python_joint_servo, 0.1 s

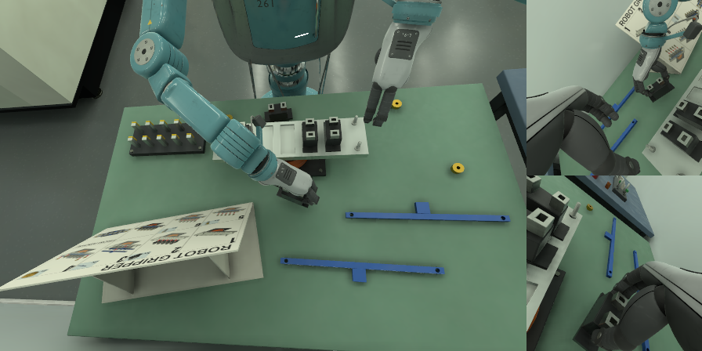R joints 84 10 -73 59 83 -59 -24, 618 16 79, 0 -1 -100, 40 92 0, 48, tips 16 15 124, 21 78 125, 4 78 125. L joints 91 50 -59 124 67 -91 52, 492 175 240, 0 -1 -100, -97 26 -1, 63, tips 15 -8 125, 22 -86 125, 5 -85 125. Torso joints 247. Base. Camera 808 22 678, -36 -13 -92, -2 99 -13
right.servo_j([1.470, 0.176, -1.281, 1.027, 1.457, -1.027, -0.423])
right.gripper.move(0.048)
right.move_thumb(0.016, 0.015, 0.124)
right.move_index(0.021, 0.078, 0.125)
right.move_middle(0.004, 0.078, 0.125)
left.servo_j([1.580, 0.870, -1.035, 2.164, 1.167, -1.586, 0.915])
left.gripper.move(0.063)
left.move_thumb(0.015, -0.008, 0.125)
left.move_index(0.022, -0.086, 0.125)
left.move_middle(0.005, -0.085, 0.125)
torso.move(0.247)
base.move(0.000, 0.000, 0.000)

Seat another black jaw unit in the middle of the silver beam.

right.servo_j([1.534, 0.291, -1.360, 1.353, 1.254, -1.031, 0.131])
right.gripper.move(0.033)
right.move_thumb(0.017, 0.041, 0.118)
right.move_index(0.020, 0.059, 0.121)
right.move_middle(0.005, 0.068, 0.122)
left.servo_j([1.581, 0.885, -1.027, 2.159, 1.180, -1.584, 0.896])
left.move_middle(0.005, -0.086, 0.125)
torso.move(0.248)
